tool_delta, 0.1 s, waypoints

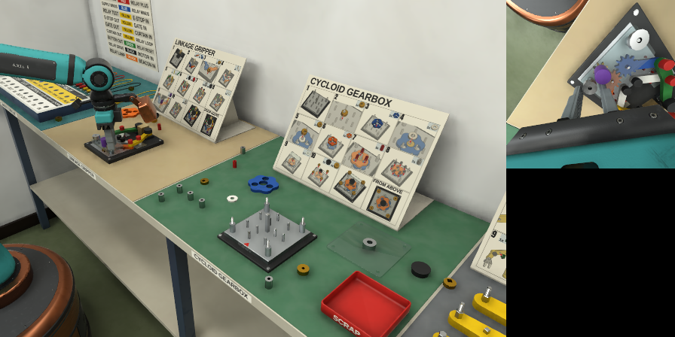R -449 599 1197, 0 100 0, -18 0 98, 30. Base. Camera 1498, 0 50 87, 100 0 0

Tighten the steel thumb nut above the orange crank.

R500500500500501497500 B500500500
